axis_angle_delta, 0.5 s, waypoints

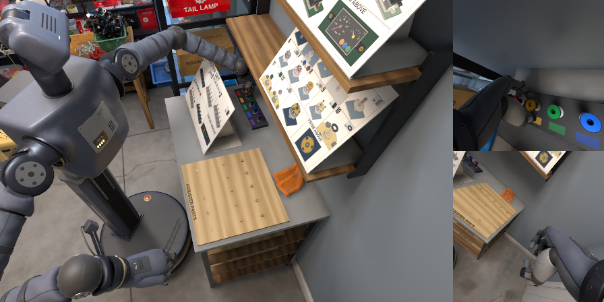R 442 -300 352, 0 0 -100, 76 65 0, 11, tips 17 28 107, 17 66 108, 6 43 74, -10 40 66, -21 39 60. L 418 697 65, -3 -14 -99, -23 -96 14, 30, tips 15 -24 124, 24 -69 125, 6 -70 125, -10 -40 66, -22 -39 59. Base. Camera 661 -401 1082, -19 55 -81, 95 31 -1

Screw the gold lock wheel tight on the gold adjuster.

right position: 0.0 -0.1 0.0; rotation: -0.01 -0.10 1.00 0.4; gripper: 1.2; thumb: 0.0 0.0 0.0; index: 0.0 0.0 0.0; middle: 0.0 0.0 -0.1; ring: 0.0 0.0 0.0; little: 0.0 0.0 -0.1
left rotation: 0.00 0.00 -1.00 18.6; gripper: 0.6; thumb: 0.1 -1.4 -0.3; index: -0.1 0.9 -0.1; middle: 0.0 0.9 -0.2; ring: 0.0 0.0 -0.1; little: 0.0 0.0 0.0
base: 0.0 0.0 0.0
